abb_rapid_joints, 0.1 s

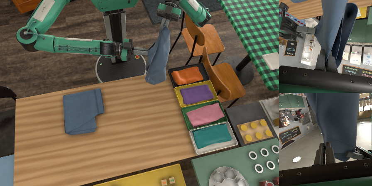R joints 83 39 -96 116 128 11 -48, 564 60 476, 35 94 0, -94 35 0, 4. L joints 51 41 -23 138 58 -88 30, 522 153 557, 71 -51 -50, 58 81 0, 5. Torso joints 809. Base. Camera 1132 -151 1293, -39 13 -91, 26 97 3
T_ROB_R: MoveAbsJ [82.9,39.5,-96.2,116.2,128.5,10.9,-48.0], vmax, fine, tool0;
T_ROB_R: g_MoveTo 3.9;
T_ROB_L: MoveAbsJ [51.2,40.6,-22.6,138.2,58.2,-88.0,30.2], vmax, fine, tool0;
T_ROB_L: g_MoveTo 4.8;
Set_torso [809.3];
Set_base [0.0,0.0,0.0];

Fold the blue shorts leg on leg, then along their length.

T_ROB_R: g_MoveTo 6.3;
T_ROB_L: MoveAbsJ [51.2,40.6,-22.5,138.3,58.2,-88.1,30.3], vmax, fine, tool0;
T_ROB_L: g_MoveTo 0.0;
Set_base [0.0,0.1,0.0];
